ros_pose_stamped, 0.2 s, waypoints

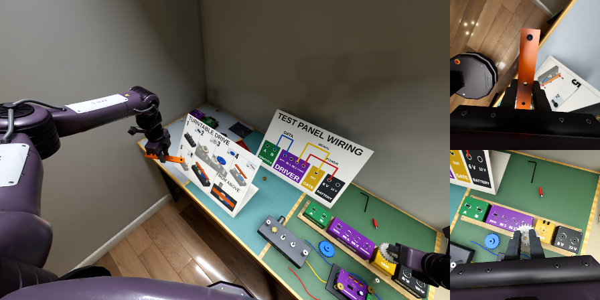R 369 -460 182, 51 -7 -86, -14 -99 0, 14. L 561 374 183, 0 0 -100, 100 0 0, 25. Base. Camera 134 17 779, 65 14 -75, 21 -98 0
right_pose: {position: {x: 0.3686, y: -0.4601, z: 0.1822}, orientation: {x: 0.962, y: -0.069, z: 0.265, w: 0.019}}
right_gripper: {position: 0.0139}
left_pose: {position: {x: 0.5607, y: 0.3738, z: 0.1825}, orientation: {x: 0.709, y: 0.705, z: -0.001, w: 0.001}}
left_gripper: {position: 0.0252}
base: {forward: 0.0000, left: 0.0000, turn_left: 0.000}

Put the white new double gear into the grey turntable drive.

right_pose: {position: {x: 0.3680, y: -0.4604, z: 0.1822}, orientation: {x: 0.962, y: -0.064, z: 0.267, w: 0.018}}
right_gripper: {position: 0.0000}
left_pose: {position: {x: 0.5603, y: 0.3735, z: 0.1832}, orientation: {x: 0.713, y: 0.702, z: 0.000, w: 0.003}}
left_gripper: {position: 0.0002}
base: {forward: -0.0057, left: -0.0055, turn_left: -0.010}
